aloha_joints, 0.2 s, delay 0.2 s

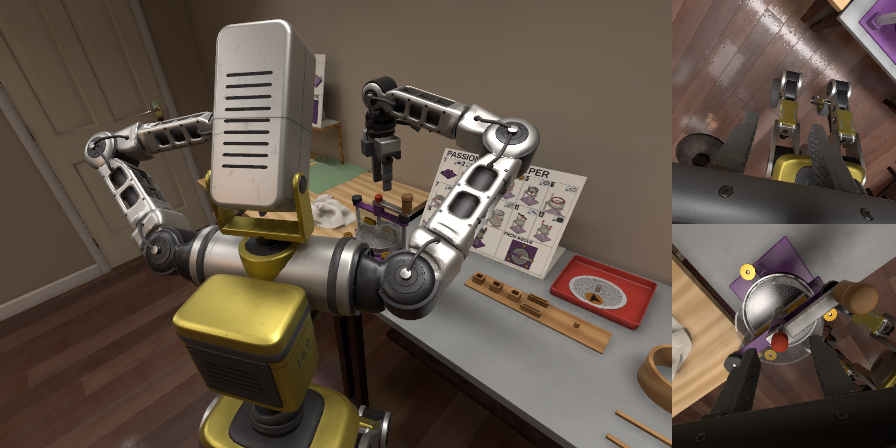R joints 121 31 -91 94 -62 102 -60, 407 -108 335, 0 0 -100, -81 -59 0, 48. L joints 139 54 -94 131 -45 97 -103, 246 175 323, 0 0 -100, -4 -100 0, 48. Torso joints 363. Base. Camera -339 -269 704, 78 31 -54, 31 -95 -10
[2.424, 0.936, -1.648, 2.281, -0.787, 1.698, -1.805, 0.44, 2.106, 0.539, -1.583, 1.646, -1.085, 1.788, -1.040, 0.43, 0.363, 0.000, 0.000, 0.000]

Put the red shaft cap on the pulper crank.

[2.422, 0.936, -1.649, 2.283, -0.790, 1.696, -1.805, 0.44, 2.306, 0.673, -1.714, 1.603, -0.977, 1.863, -1.220, 0.43, 0.363, 0.000, 0.000, 0.000]
